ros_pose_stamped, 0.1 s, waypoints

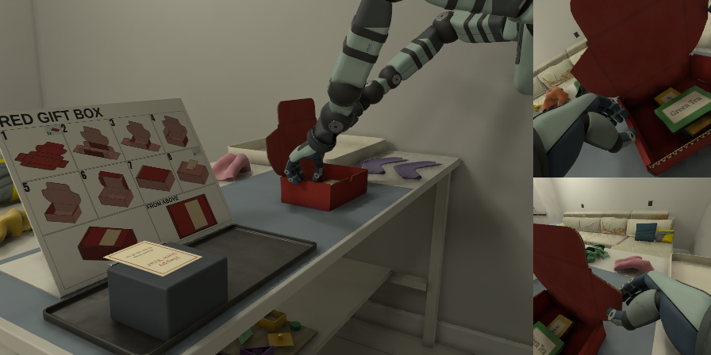R 595 -139 922, 2 75 -66, 99 -10 -9, 23, tips 13 23 104, 17 57 105, 4 61 105, -10 61 103. L 549 126 856, -5 -37 -93, -99 12 1, 23, tips 14 -27 102, 18 -61 104, 4 -64 105, -10 -66 102. Base. Camera 189 1193 1123, 39 -89 -23, -91 -41 1
right_pose: {position: {x: 0.5947, y: -0.1394, z: 0.9216}, orientation: {x: -0.689, y: -0.598, z: -0.275, w: 0.303}}
right_gripper: {position: 0.0229}
right_thumb: {thumb_x: 0.0133, thumb_y: 0.0234, thumb_z: 0.1036}
right_index: {index_x: 0.0172, index_y: 0.0571, index_z: 0.1051}
right_middle: {middle_x: 0.0036, middle_y: 0.0607, middle_z: 0.1049}
right_ring: {ring_x: -0.0101, ring_y: 0.0614, ring_z: 0.1025}
left_pose: {position: {x: 0.5489, y: 0.1256, z: 0.8558}, orientation: {x: 0.652, y: -0.733, z: 0.125, w: 0.146}}
left_gripper: {position: 0.0231}
left_thumb: {thumb_x: 0.0139, thumb_y: -0.0268, thumb_z: 0.1020}
left_index: {index_x: 0.0184, index_y: -0.0613, index_z: 0.1043}
left_middle: {middle_x: 0.0036, middle_y: -0.0638, middle_z: 0.1049}
left_ring: {ring_x: -0.0104, ring_y: -0.0664, ring_z: 0.1023}
base: {forward: 0.0000, left: 0.0000, turn_left: 0.000}

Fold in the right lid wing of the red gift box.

right_pose: {position: {x: 0.5955, y: -0.1403, z: 0.9212}, orientation: {x: -0.690, y: -0.599, z: -0.276, w: 0.299}}
right_gripper: {position: 0.0297}
right_thumb: {thumb_x: 0.0125, thumb_y: 0.0182, thumb_z: 0.1042}
right_index: {index_x: 0.0182, index_y: 0.0604, index_z: 0.1055}
right_middle: {middle_x: 0.0036, middle_y: 0.0609, middle_z: 0.1050}
right_ring: {ring_x: -0.0102, ring_y: 0.0615, ring_z: 0.1025}
left_pose: {position: {x: 0.5427, y: 0.1263, z: 0.8448}, orientation: {x: 0.652, y: -0.734, z: 0.112, w: 0.151}}
left_gripper: {position: 0.0524}
left_thumb: {thumb_x: 0.0120, thumb_y: -0.0035, thumb_z: 0.1045}
left_index: {index_x: 0.0172, index_y: -0.0721, index_z: 0.1058}
left_middle: {middle_x: 0.0036, middle_y: -0.0672, middle_z: 0.1054}
left_ring: {ring_x: -0.0104, ring_y: -0.0678, ring_z: 0.1022}
base: {forward: -0.0002, left: -0.0008, turn_left: 0.001}
